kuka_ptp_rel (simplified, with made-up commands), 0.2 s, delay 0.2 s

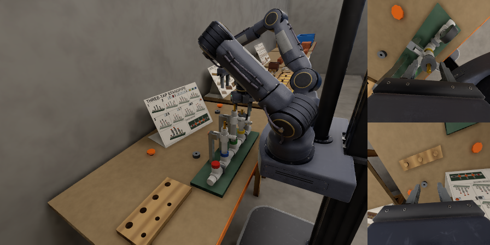R joints 9 33 -6 79 -18 64 7, 522 -361 242, -1 0 -100, 23 97 0, 44. L joints -16 51 43 112 -53 60 -142, 304 -67 195, 0 -1 -100, -81 -58 0, 56. Torso joints 595. Base. Camera 19 824 628, 53 -72 -45, -83 -55 -9

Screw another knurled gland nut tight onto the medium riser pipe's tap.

R: PTP_REL {A1 -0.95, A2 -0.10, A3 0.03, A4 0.77, A5 -0.11, A6 -0.22, A7 1.14}
R: GRIP(64.3)
L: PTP_REL {A1 0.42, A2 -4.55, A3 0.63, A4 -2.37, A5 5.11, A6 3.60, A7 4.76}
